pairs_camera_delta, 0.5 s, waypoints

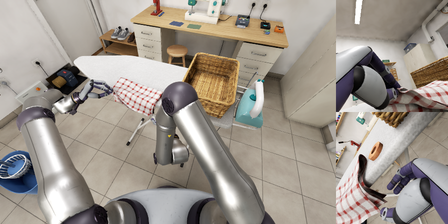R -60 32 743, -80 -38 47, 59 -38 71, 40, tips 17 24 137, 25 80 138, 6 80 138, -14 80 133. L -313 -114 742, 91 4 41, -26 84 49, 0, tips 12 -40 135, 22 -49 136, 5 -53 138, -12 -52 134. Camera 1436, 0 -61 -79

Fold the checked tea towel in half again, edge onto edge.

R: position x=+2 y=-5 z=+4 rotation rx=+0.0 ry=-0.4 rz=+0.3 grip=+34 thumb thumb_x=+0 thumb_y=-17 thumb_z=+0 index index_x=+1 index_y=+16 index_z=+0 middle middle_x=+0 middle_y=+17 middle_z=+0 ring ring_x=-1 ring_y=+16 ring_z=+0 | L: position x=+1 y=+5 z=+3 rotation rx=+0.0 ry=+0.3 rz=-0.3 thumb thumb_x=+9 thumb_y=-34 thumb_z=-17 index index_x=-2 index_y=+20 index_z=-11 middle middle_x=+0 middle_y=+13 middle_z=-8 ring ring_x=+0 ring_y=+0 ring_z=+0
